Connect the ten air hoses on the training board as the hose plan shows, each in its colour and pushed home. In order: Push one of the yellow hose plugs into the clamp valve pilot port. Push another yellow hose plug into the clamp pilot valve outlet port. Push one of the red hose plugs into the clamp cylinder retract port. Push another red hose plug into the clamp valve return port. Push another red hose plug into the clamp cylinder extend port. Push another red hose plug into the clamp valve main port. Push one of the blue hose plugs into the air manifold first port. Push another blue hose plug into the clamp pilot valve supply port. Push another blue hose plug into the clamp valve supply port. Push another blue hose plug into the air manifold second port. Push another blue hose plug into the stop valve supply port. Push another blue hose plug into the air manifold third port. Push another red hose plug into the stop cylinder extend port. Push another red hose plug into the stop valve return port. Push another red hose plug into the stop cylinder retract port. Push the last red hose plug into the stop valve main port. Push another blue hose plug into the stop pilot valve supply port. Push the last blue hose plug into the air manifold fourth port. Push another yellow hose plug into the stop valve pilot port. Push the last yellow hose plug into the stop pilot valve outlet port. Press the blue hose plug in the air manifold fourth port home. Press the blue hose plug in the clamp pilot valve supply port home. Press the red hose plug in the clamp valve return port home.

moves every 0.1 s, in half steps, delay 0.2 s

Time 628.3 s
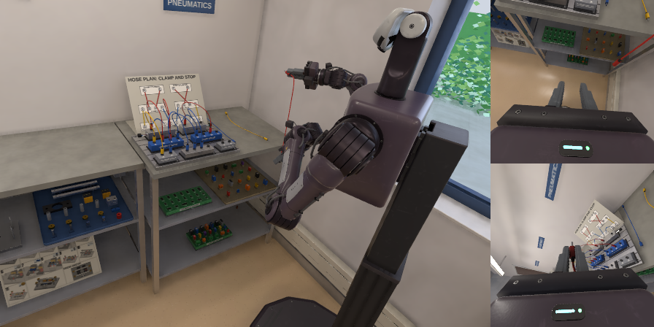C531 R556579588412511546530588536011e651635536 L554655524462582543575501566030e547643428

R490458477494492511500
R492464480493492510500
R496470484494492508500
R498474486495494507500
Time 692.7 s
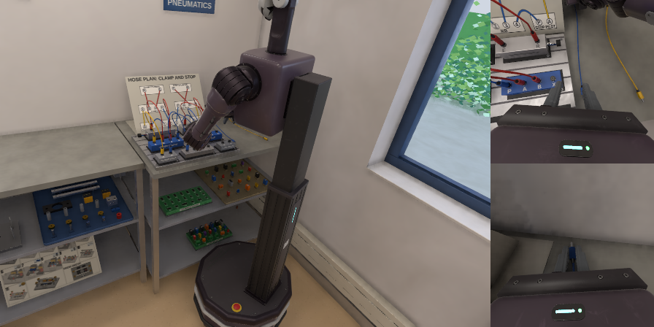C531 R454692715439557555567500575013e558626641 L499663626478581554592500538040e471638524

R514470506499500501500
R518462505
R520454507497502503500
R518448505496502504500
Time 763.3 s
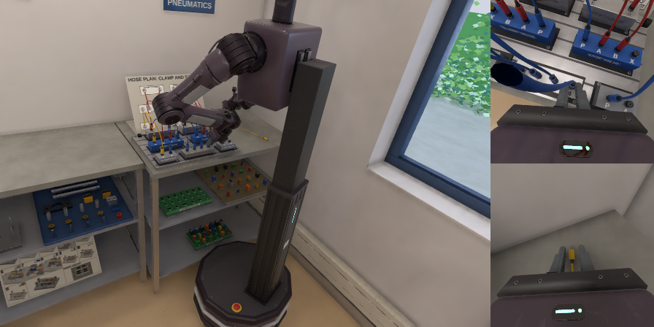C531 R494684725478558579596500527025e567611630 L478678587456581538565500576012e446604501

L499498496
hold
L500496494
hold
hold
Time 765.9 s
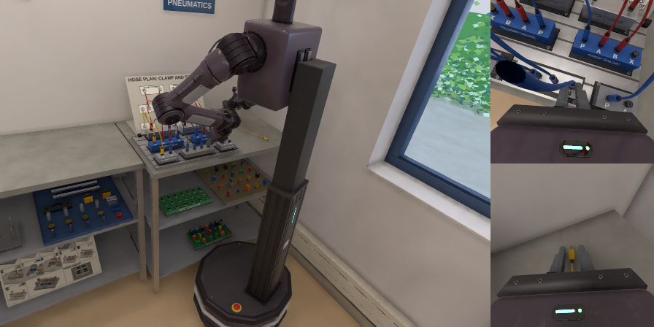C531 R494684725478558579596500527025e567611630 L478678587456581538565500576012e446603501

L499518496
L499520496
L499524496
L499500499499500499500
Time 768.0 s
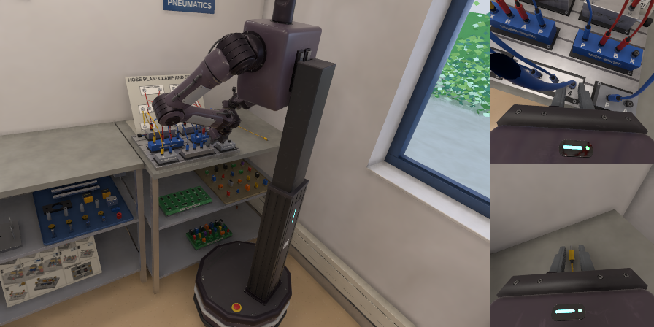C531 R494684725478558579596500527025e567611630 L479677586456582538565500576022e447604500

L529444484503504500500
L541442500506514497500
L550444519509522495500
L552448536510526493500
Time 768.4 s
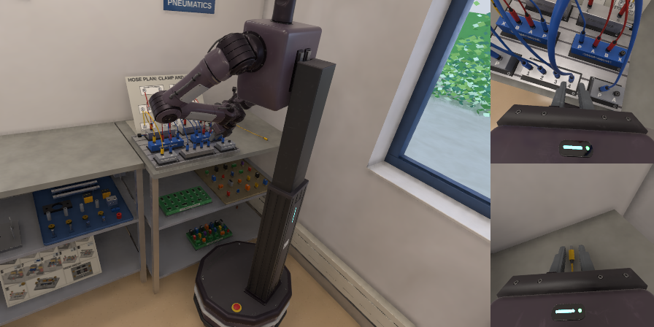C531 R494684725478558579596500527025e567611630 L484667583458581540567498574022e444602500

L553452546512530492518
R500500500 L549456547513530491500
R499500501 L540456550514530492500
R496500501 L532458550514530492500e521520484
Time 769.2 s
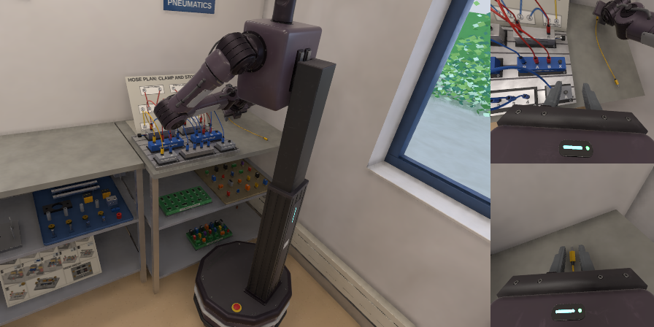C531 R493685727478558579596500527025e564611630 L501647605491574566591479536040e449606498

R497504500 L479482563495528513500
R500506500 L486490550489524518500
R501508499 L495492539485520519500
R502508496 L503492527485516519500
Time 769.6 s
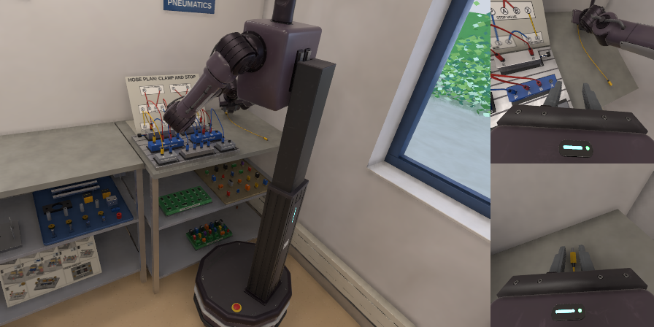C531 R493687728478558579596500527025e562611630 L498642619502575567598484515040e456611504

R502508496 L505494517488512514500
R500506497503500500500 L507496510491508511500
R500504497 L504496504494504508500
L503498500
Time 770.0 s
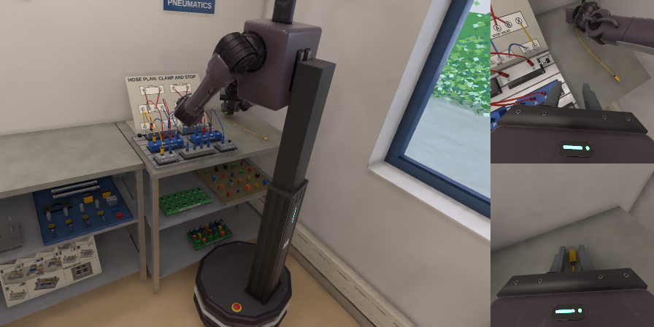C531 R493689728478558579596500527025e560611630 L498641625500581559600497505040e462611518

hold
hold
L500498497
hold
hold
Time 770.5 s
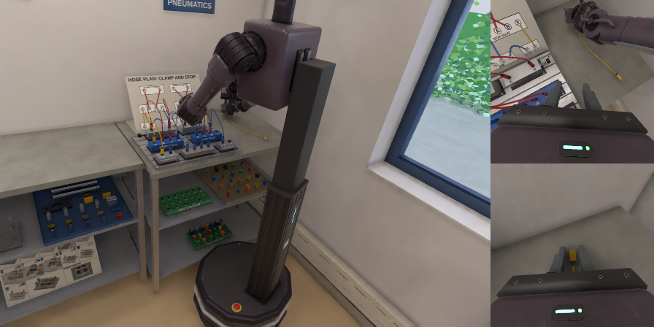C531 R493690728478557579596499527025e559611630 L499641626498582557600500503040e464611521

L499500499
L497502497
hold
hold
L502498496
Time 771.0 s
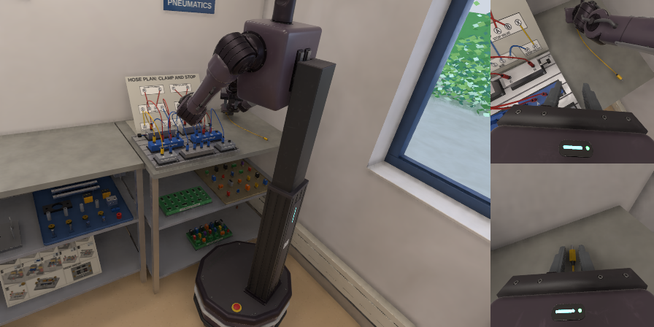C531 R493690728478557579596499527025e559611630 L499642626498582557600500503040e464611521

hold
R502498496
R500498494499500499500
R500500494
R502500496
R502500496
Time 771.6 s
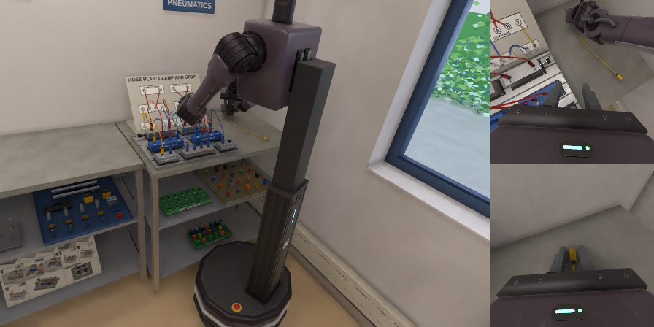C531 R493690728479558579596499527025e559611630 L499642626498582557600500503040e464611521

hold
R501500499
R501502499
R500500497
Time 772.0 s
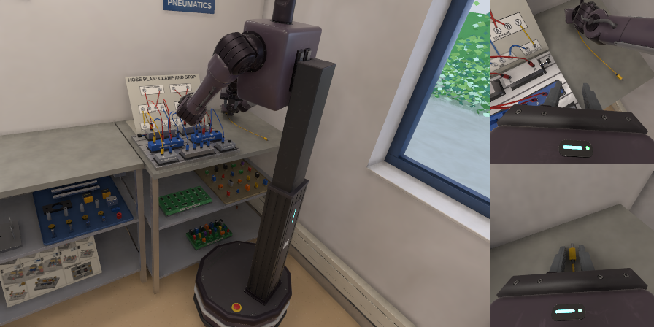C531 R493691727479558579596499527025e558611630 L499642626498582557600500503040e464611521

R500500497
hold
R500498497
hold
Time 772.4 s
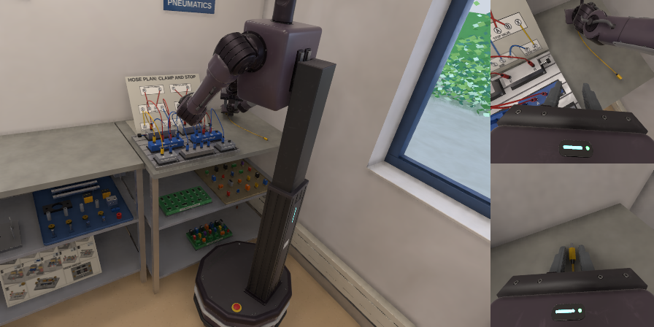C531 R493692728479557579596499527024e557611630 L499642626498582557600500503040e464611521

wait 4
R500496497500500500493
hold
hold
hold
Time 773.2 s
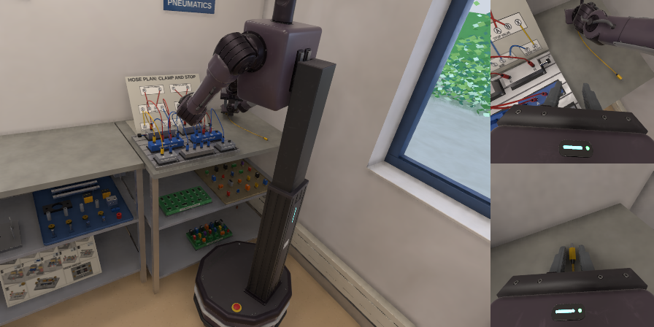C531 R493692728479558579596499527024e557611630 L499642626498582557600500503040e464611521

R503496497500500500483
hold
hold
R500496497
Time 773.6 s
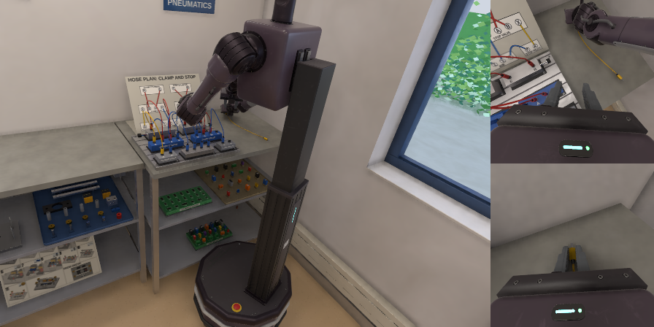C531 R493692728479558579596499527013e557611630 L499642626498582557600500503040e464611521

hold
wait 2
R502488496501500501500
R502478496
R500468494500500503500
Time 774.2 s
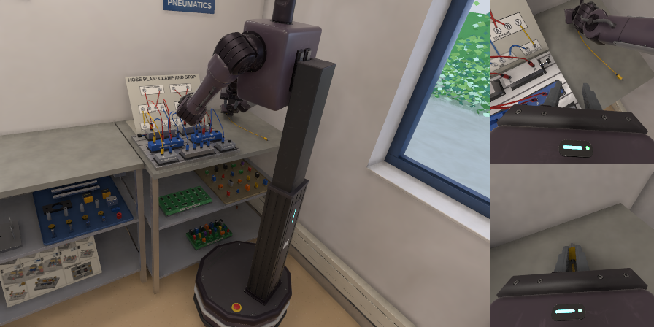C531 R493692728479558579596499527013e557611630 L499642626498582557600500503040e464611521

R499460493498498504500
R502454493500498506500
R503454492500498506500
R500450492498498507500
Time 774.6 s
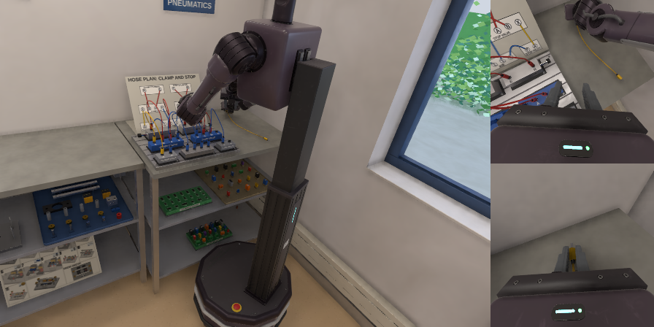C531 R492685727477557579596501527013e564611630 L499642626499582557600499503040e464611521

R498446491498496510500
R495442491497494514500
R493438490496494520500
R495432488496494522500e536496494
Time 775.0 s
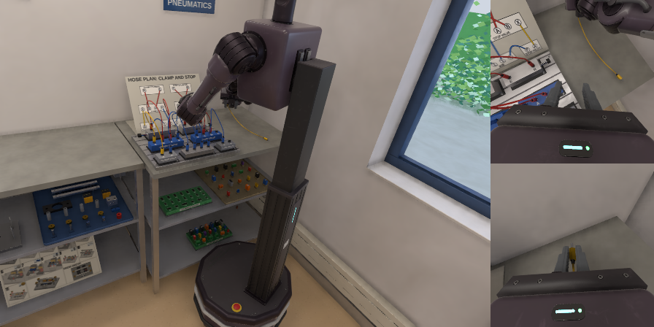C531 R492675726472557577595507529013e573609631 L499642626499582557600499503040e464611521

R498430489495494524500
R496430487495492524500
R494430484495492524500
R492428483495492524500
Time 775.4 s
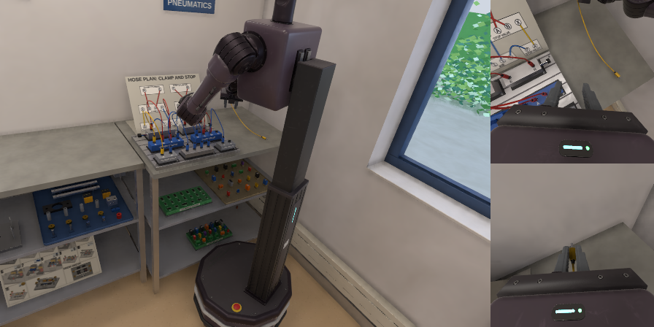C531 R491661724460554574592523533013e583608630 L499642626499582557600500503040e464611521

R491426484495492524500
R492424483493492522500e519494494
R494422481492490524500
R495428480492490524500
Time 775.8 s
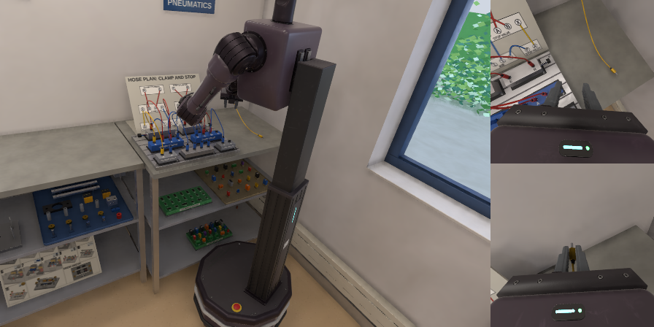C531 R489645721446548569584541537013e590605629 L499642626499582557600499503040e464611521

R497434479493490522500
R498442477492490524500
R498448477492492524500
R498452474492492524500
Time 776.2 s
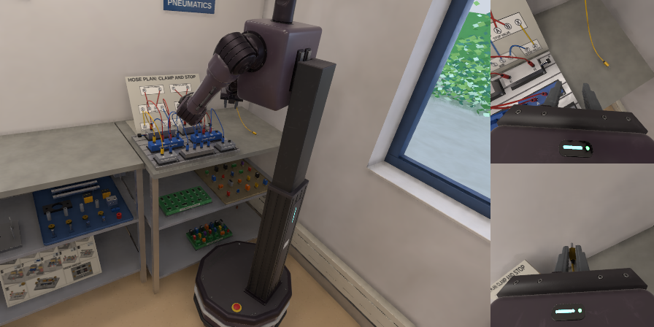C531 R488629717434542562572557539013e595603627 L499642626499582557600499503040e464610521

R498454472492492524500e505508485
R501460472491492522500
R504464472492492521500
R506466471492492521500
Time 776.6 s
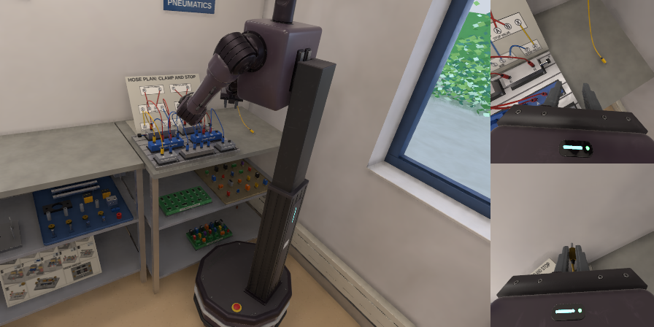C531 R488619712423532555558571539013e598604624 L499642626499582557600500503040e464610521

R506466471491492522500
R507466469492492521500
R511468468492492521500
R513470467492492521500
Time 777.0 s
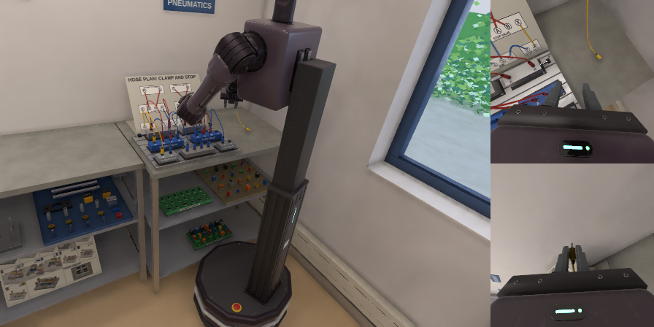C531 R489611706415523548543582537013e600606619 L499642626498582557600500503040e464610521

R513470467492492521500
R509470465492492518500
R507472466492492518500e497512479
R507476469492494518500
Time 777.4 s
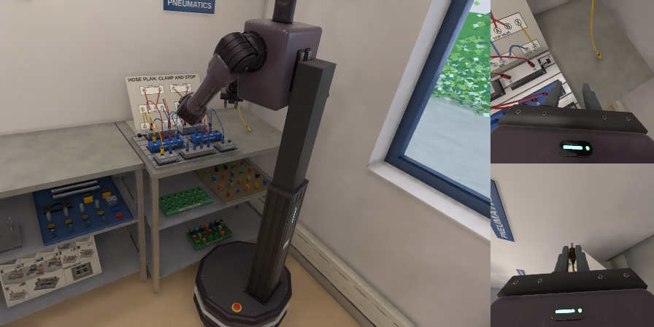C531 R492605699410512542527590533013e602607614 L499642626499582557600499503040e464610521

R508480471491494517500
R510482469492494515500
R511486468492494515500
R514488468491494514500
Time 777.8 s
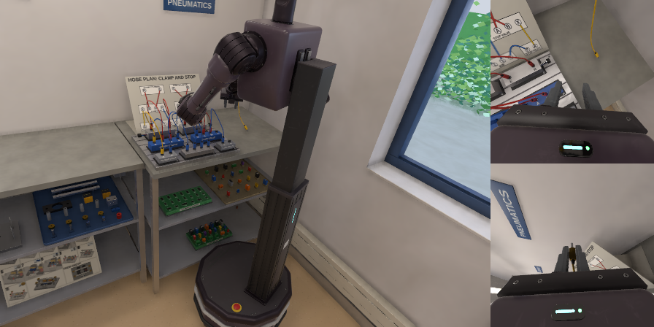C531 R493600693407502537514595528013e602610608 L499642626499582557600499503040e464610521

R514486468492494512500
R511484471494496511500
R510484475494496511500
R508482476494496511500
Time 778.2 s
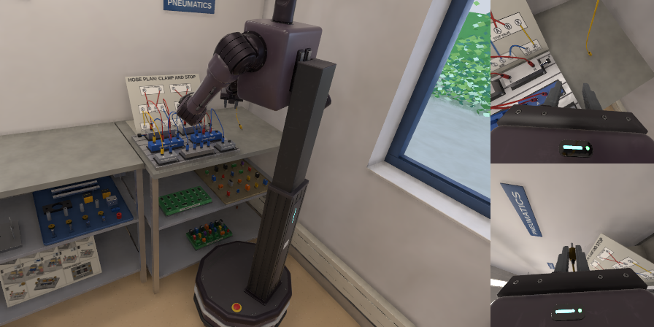C531 R496597687406494533502597522013e603611602 L499642626498582557600500503040e464610521

R509484478494498508500
R509480478495498507500
R509478478495498507500
R507478480497498506500
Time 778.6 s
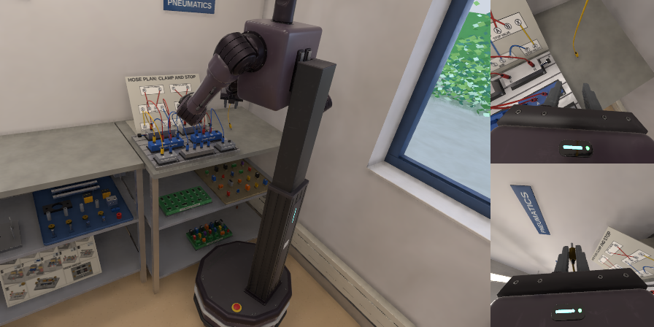C531 R498594682406489532494598518013e603612597 L499642626498582557600500503040e464610521

R503480486497500503500
R500476489499500501500
R499472493
R499466493
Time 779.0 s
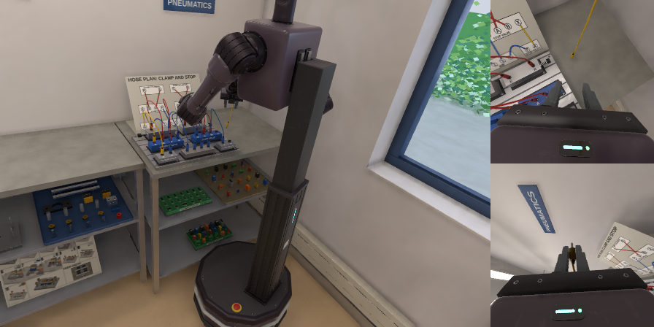C531 R499589679406486531490598515013e603612594 L499642626498582557600500503040e464610521

R500464494
R500464494
R500468494
R500476494
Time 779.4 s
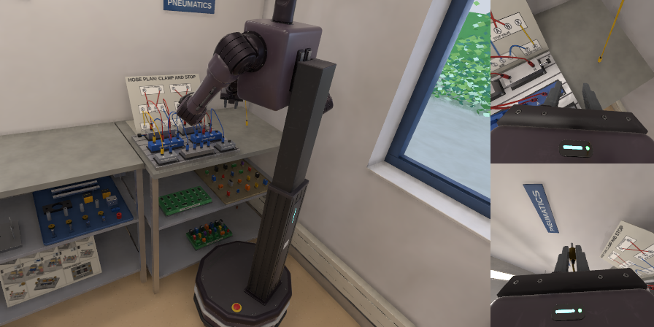C531 R499583678406486531490598514013e603612595 L499642626498582557600500503040e464610521

R500482497
R500490497
hold
hold
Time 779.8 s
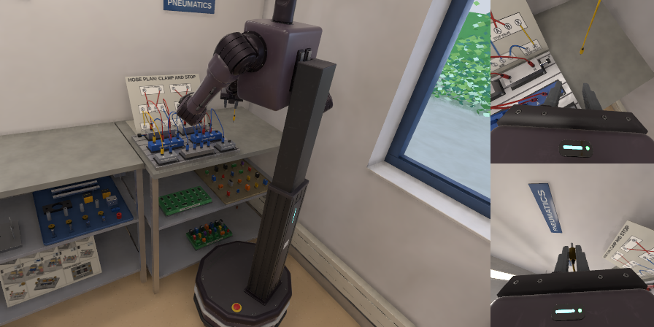C531 R499578678406486531490598514013e603611597 L499642626498582557600500503040e464610521

hold
hold
R502498496
hold
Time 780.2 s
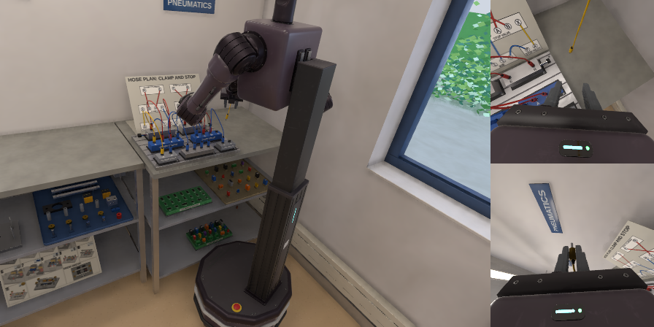C531 R499577678406486531490598514013e603611597 L499642626498582557600500503040e464610521

hold
hold
hold
hold
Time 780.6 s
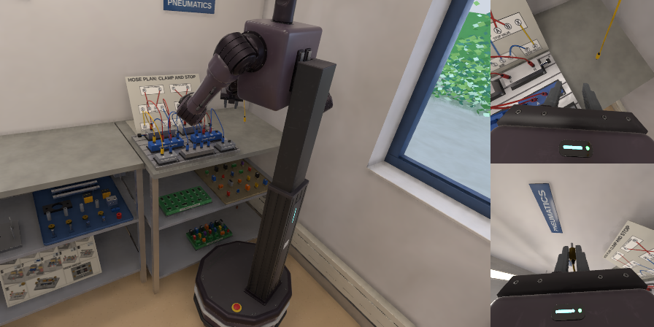C531 R499577678406486531490598514013e603611597 L499642626498582557600500503040e464610521

hold
hold
hold
R500494494
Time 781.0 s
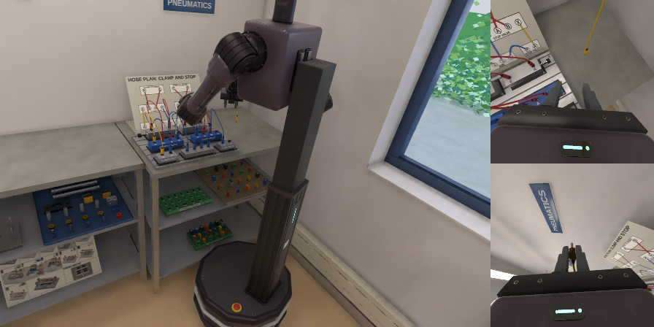C531 R499577678406486531490598514013e603611597 L499642626498582557600500503040e464610521

R497490494
R496486493
R495484491
R495482491
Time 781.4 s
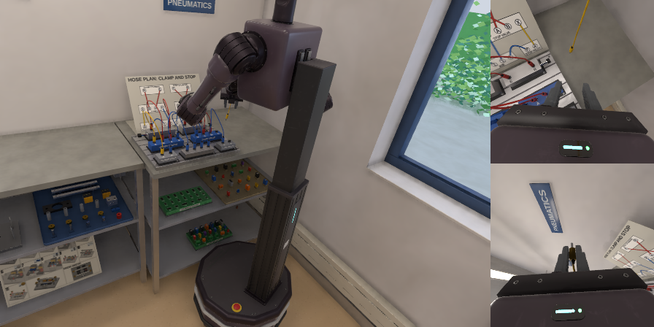C531 R499577678406486531490598514013e603611597 L499642626498582557600500503040e464610521

R491478490
R488476487
R486474488
R486474491
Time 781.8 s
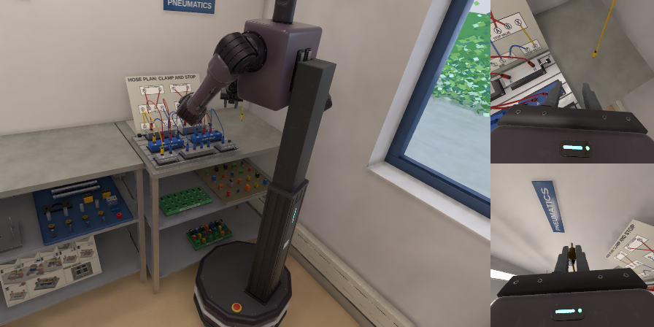C531 R497573676406486531490598514013e603611599 L499642626498582557600500503040e464610521

R486474488
R486472485
R486472485
R488476487
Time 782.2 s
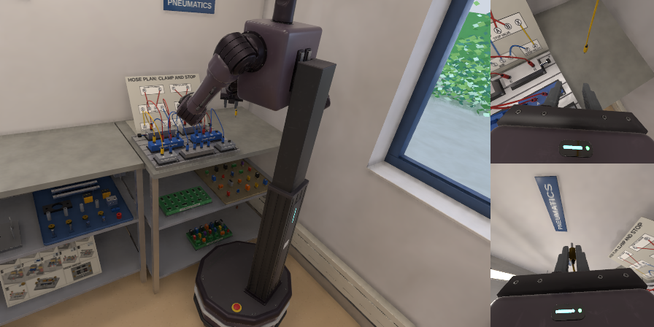C531 R494568675406486531490598514013e602612602 L499642626498582557600500503040e464610521

R489480488
R491482490
R493484490
R495488491
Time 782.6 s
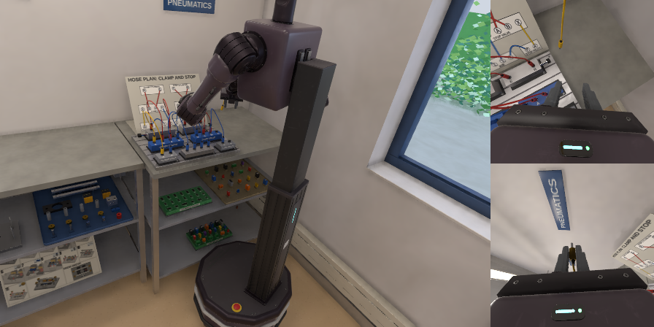C531 R491563673406486531490598514013e600611605 L499642626498582557600500503040e464610521

R498490491
hold
R500496494
hold
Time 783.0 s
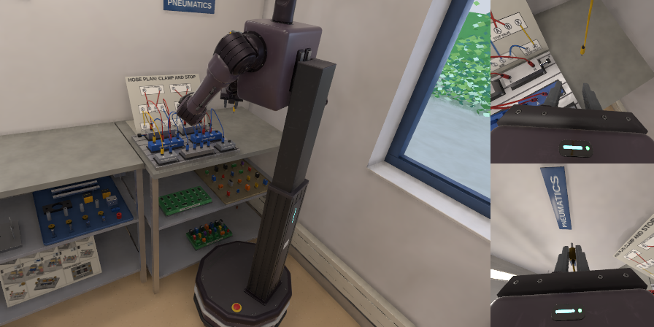C531 R489560671406486531490598514013e600611607 L499642626498582557600500503040e464610521

hold
R500496497
hold
hold
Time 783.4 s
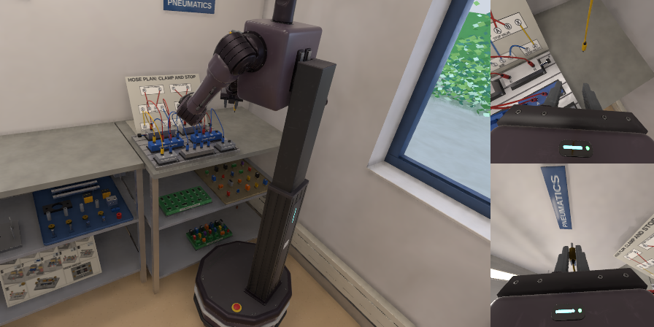C531 R489560671406486531490598514013e600611607 L499642626498582557600500503040e464610521

hold
hold
hold
hold
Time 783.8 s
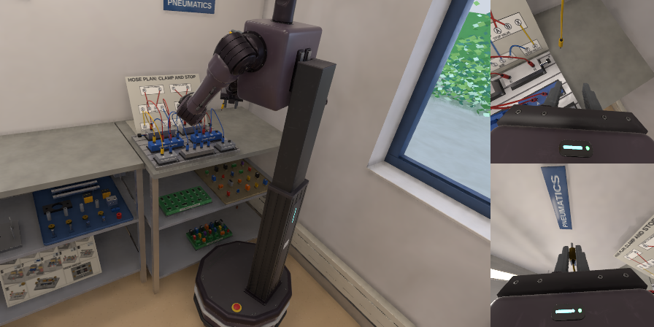C531 R489560671406486531490598514013e600611607 L499642626498582557600500503040e464610521

hold
hold
hold
hold
